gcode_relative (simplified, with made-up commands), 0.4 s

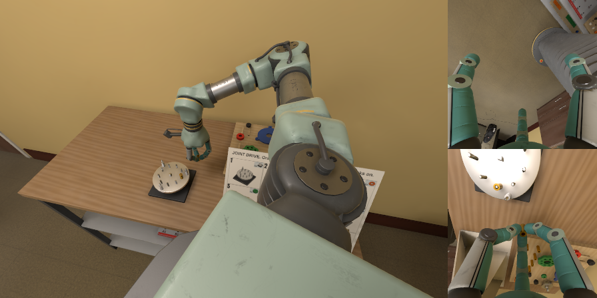R 388 -406 127, 0 0 -100, 3 -100 0, 6, tips 0 -10 146, 10 6 146, -9 5 146. L 346 291 430, 0 0 -100, 0 -100 0, 142, tips 0 82 147, 71 -41 147, -71 -41 147. Base. Head -58 48. Camera 66 -68 679, 35 -57 -74, -85 -53 0

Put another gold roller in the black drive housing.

T1 G91 G1 X38.1 Y39.8 Z-16.1 A-0.2 B-0.2 C5.9 S0.0
T1 M100 (index) -0.6 -0.9 -0.7
T1 M100 (middle) 1.1 0.8 0.0
T2 G91 G1 X0.6 Y0.9 Z-0.3
